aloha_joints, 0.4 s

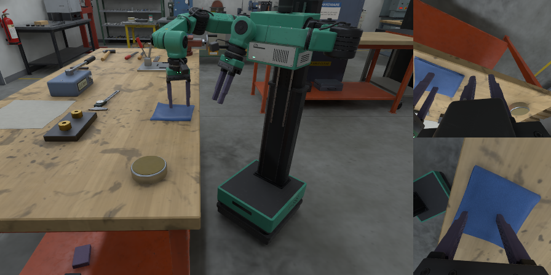R joints 100 21 -116 50 -68 80 -36, 558 -118 915, 0 0 -100, 87 -50 0, 56. L joints 93 37 -89 108 77 -79 -123, 535 56 978, 32 -13 -94, 27 96 -4, 24. Torso joints 733. Camera 1148 578 1280, -64 -59 -49, -69 73 1
[1.616, 0.652, -1.546, 1.889, 1.346, -1.374, -2.147, 0.30, 1.747, 0.368, -2.020, 0.867, -1.192, 1.390, -0.621, 0.70, 0.733]

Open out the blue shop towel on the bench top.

[1.532, 0.757, -1.602, 2.075, 1.068, -1.144, -2.211, 0.30, 1.852, 0.539, -2.080, 1.230, -1.209, 1.323, -0.226, 0.30, 0.736]
